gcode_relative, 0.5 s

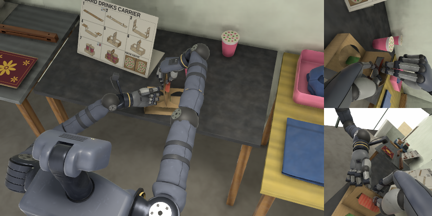R 670 -25 969, -2 18 -98, -16 97 18, 0, tips 14 42 122, 24 53 125, 9 54 125, -10 43 56, -22 42 51. L 614 -34 966, 21 -96 21, -73 -1 69, 0, tips 32 -78 95, 29 -109 121, 5 -40 64, -10 -38 59, -22 -38 54. Base. Camera -233 -377 2104, 55 23 -81, 33 -94 -4

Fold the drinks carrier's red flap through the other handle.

T2 G91 G1 X2.1 Y-8.9 Z10.5 A-2.5 B-0.6 C0.3 S0.0
